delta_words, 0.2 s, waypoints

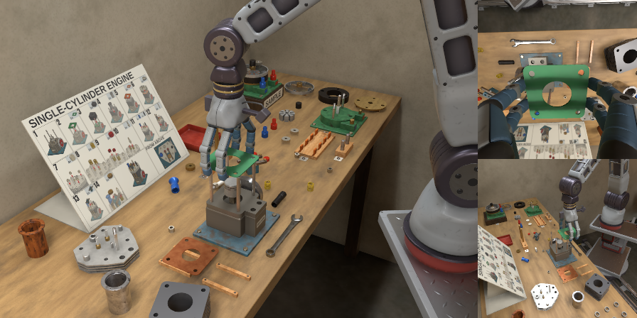R -20 535 880, 0 100 -1, -50 -1 -87, 93, tips 18 -55 147, 18 54 146, -18 53 147, -18 -55 147. Base. Camera 761, 0 52 86, 100 0 0

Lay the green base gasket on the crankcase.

R right 2 away 43 ccw 1 tipright 1 close 15t500502500i500496500m500495500r500505501 B500500500
